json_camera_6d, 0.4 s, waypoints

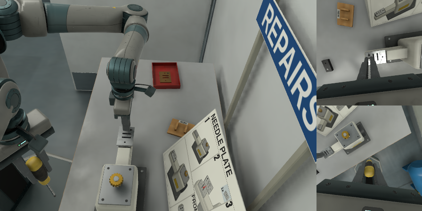R -285 159 614, -4 66 75, -65 55 -52, 29. L -113 72 913, -4 66 75, -3 75 -66, 8. Base. Camera 870, 4 -66 -75
{"right": {"position": [-0.285, 0.159, 0.614], "rotation": [0.756, 0.514, -0.406, -0.653, 0.550, -0.521], "gripper": 0.029}, "left": {"position": [-0.113, 0.072, 0.913], "rotation": [0.999, 0.054, 0.009, -0.035, 0.750, -0.661], "gripper": 0.008}, "base": [0.000, 0.000, 0.000]}

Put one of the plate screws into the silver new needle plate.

{"right": {"position": [-0.285, 0.159, 0.614], "rotation": [0.756, 0.513, -0.406, -0.653, 0.549, -0.521], "gripper": 0.000}, "left": {"position": [-0.113, 0.074, 0.915], "rotation": [0.999, 0.053, 0.009, -0.034, 0.749, -0.661], "gripper": 0.000}, "base": [0.000, 0.000, 0.000]}
